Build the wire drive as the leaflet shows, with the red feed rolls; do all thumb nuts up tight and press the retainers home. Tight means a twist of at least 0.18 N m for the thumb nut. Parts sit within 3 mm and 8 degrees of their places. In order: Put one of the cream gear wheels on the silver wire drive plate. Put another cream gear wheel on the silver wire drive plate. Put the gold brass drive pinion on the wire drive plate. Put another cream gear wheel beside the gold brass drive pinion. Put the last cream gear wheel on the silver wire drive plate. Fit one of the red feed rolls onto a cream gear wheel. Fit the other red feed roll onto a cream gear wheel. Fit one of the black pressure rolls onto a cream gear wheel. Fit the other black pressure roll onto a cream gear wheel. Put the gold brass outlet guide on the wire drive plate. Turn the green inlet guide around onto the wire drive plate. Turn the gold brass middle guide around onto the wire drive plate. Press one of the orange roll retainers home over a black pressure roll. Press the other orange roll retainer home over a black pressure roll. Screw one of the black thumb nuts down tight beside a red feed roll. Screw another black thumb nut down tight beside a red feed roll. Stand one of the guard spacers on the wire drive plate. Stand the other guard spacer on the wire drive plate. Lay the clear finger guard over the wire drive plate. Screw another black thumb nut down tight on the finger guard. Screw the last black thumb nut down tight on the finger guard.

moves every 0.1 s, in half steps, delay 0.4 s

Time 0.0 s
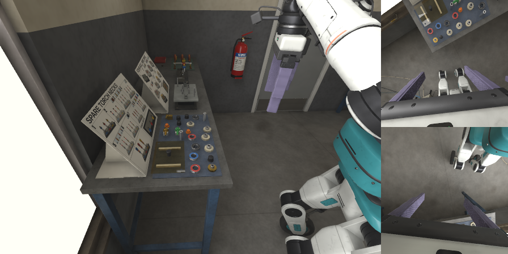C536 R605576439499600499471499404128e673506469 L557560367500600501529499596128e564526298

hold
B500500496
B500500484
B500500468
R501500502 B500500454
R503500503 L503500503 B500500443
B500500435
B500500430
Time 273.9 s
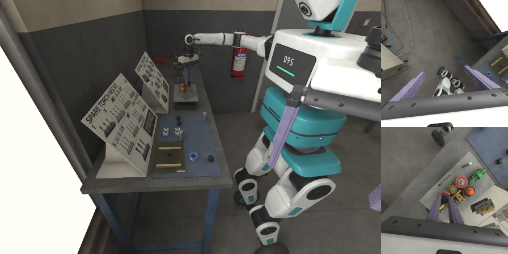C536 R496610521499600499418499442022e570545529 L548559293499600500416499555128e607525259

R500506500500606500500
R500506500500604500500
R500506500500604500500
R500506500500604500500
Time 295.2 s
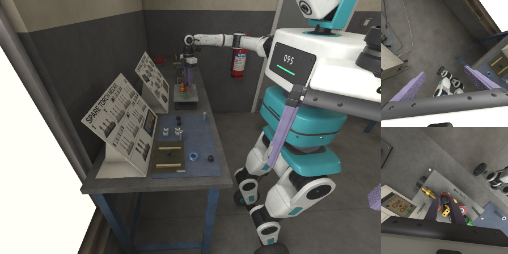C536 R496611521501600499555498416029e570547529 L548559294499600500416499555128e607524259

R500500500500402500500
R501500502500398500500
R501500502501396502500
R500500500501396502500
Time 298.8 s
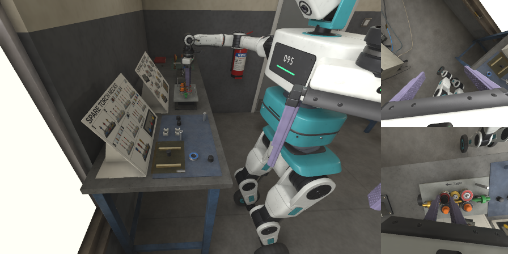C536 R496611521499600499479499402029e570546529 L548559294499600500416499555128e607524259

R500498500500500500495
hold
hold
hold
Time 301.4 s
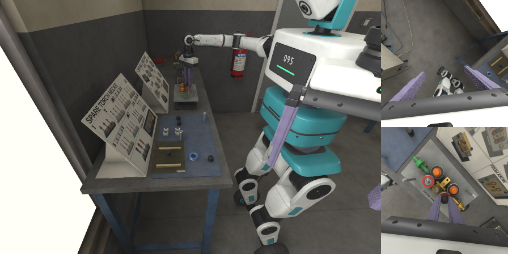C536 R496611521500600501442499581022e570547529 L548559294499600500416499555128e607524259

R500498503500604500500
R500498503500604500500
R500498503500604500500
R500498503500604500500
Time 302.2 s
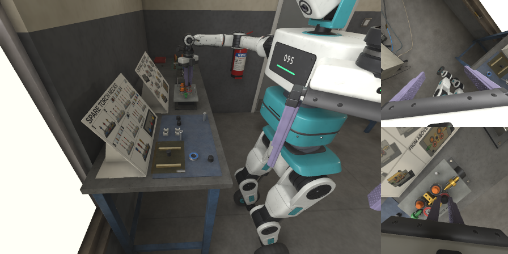C536 R496611521501600500581499559022e571547529 L548559294499600500416499555128e607524259

R501496502500600500500
R501496502502588499500
R501496502502574499500
R501496502500556500500
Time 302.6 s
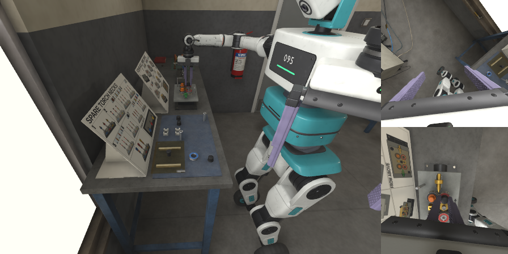C536 R496611521501600499599499485022e570547529 L548559294499600500416499555128e607524259

R501496502500538500500
R501496502502520499500
hold
hold
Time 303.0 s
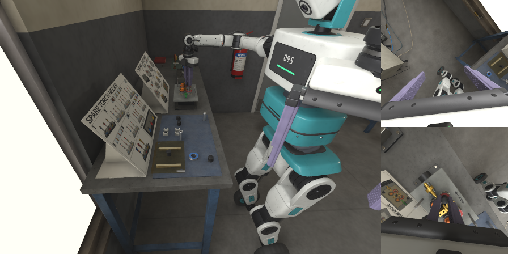C536 R496611521501600499569499427022e571547529 L548559294499600500416499555128e607524259

R501496502500500500500
R503496503500500500514
R503496503500500500507
hold
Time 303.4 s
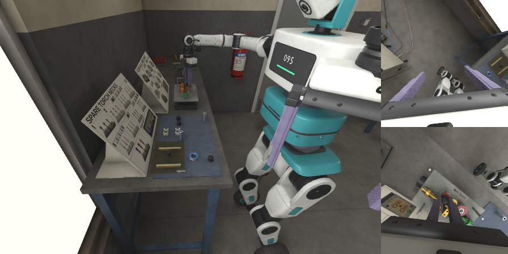C536 R496611521501600499554498416022e570547529 L548559294499600500416499555128e607524259

hold
R499500498500500500495
R499502498
R500502497500496500500
R502500499500484500500
R500500500500468500500
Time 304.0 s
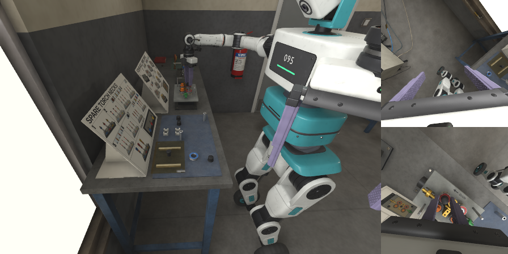C536 R496611522500600499554499416036e571547529 L548559294499600500417499555128e607524259

R500500500500446500500
R500500500500428500500
R500500500500412500500
R499500498500402500503
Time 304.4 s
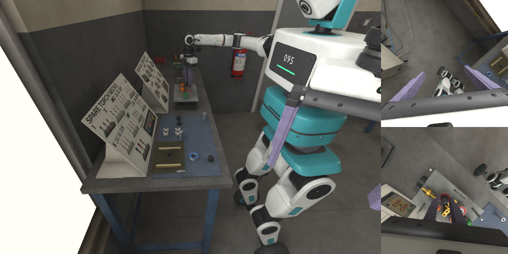C536 R496611522500600499558499419031e571547529 L548559294499600500416499555128e607524259

R499500498500398500500
R500500500500396500500
R500500500500396500500
R500500500501398502495
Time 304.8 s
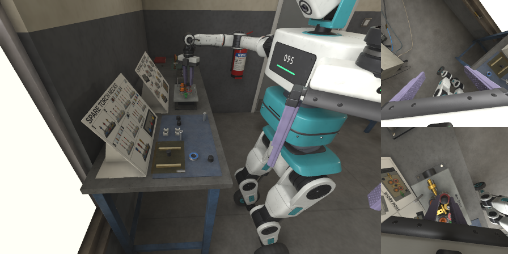C536 R496611522501600499591499458031e571547529 L548559294499600500416499555128e607524259

R500500500501398502500
R500498500500396500500
R500500500500396500500
R500500500500396500500
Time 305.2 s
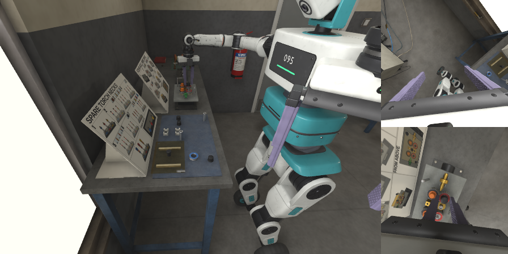C536 R496611521501600500594499534034e570547529 L548559294499600500416499555128e607524259

R503500500500396500500
R500502500500398500500e500494503
R500502500500398500500e500492500
R498498501500396500500
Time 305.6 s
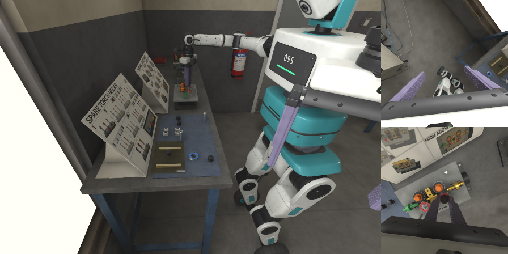C536 R496611521500600501544499590029e571547529 L548559294499600500416499555128e607524259

R500500500500396500500
R500502500500396500500
R500500500500396500500
R500500500500398500500
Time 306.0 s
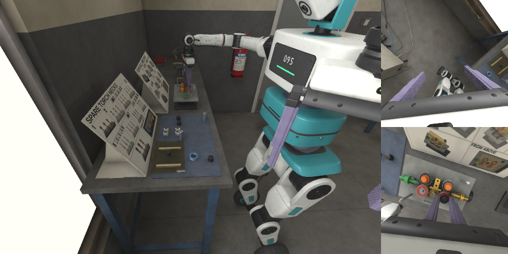C536 R496611521500600501468499595029e571546529 L548559294499600500416499555128e607524259

R500500500500398500500
R500500500500396500500
R500500500500396500500
R500500500500396500500
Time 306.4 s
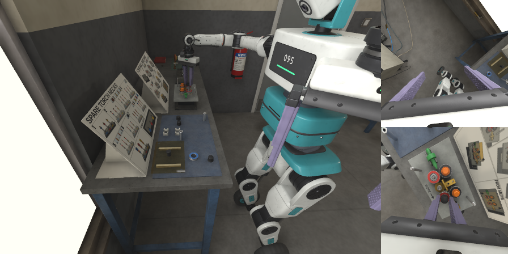C536 R496611521499600501410499544029e571546529 L548559294499600500416499555128e607524259

R500500500500396500500
R500498500500400500500
R500498500502412499500
R500500500502426499500
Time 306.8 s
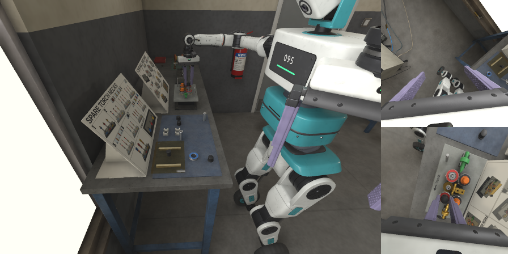C536 R496611521498600500405498469029e571546529 L548559294499600500416499555128e607524259

R500500500500444500500
R500500500500462500500
R500500500500482500500
R500500500500494500500
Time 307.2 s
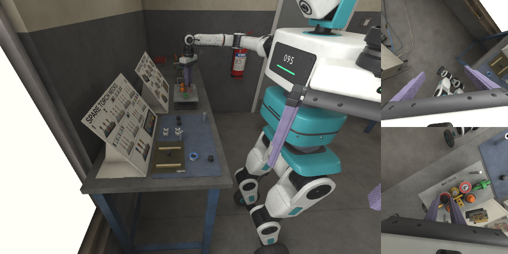C536 R496611522499600499450499413029e571546529 L548559294499600500416499555128e607524259

hold
R500500500500500500495
hold
hold
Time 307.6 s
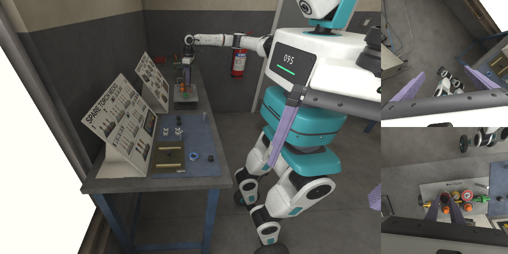C536 R496611521500600499479499402029e571547529 L548559294499600500416499555128e607524259

R500500500500502500495
hold
R501500502500500500500
hold
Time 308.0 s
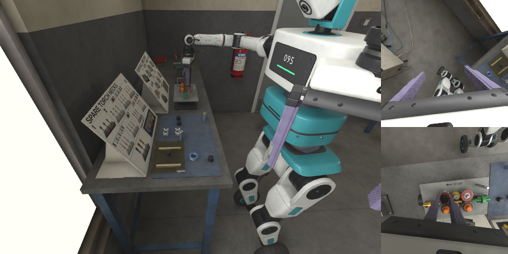C536 R496611521500600499480499402024e571547529 L548559294499600500416499555128e607524259

R501500502500500500495
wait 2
R501502502500516500500
R501502502500534500500
R501502502500554500500
R501502502500572500500
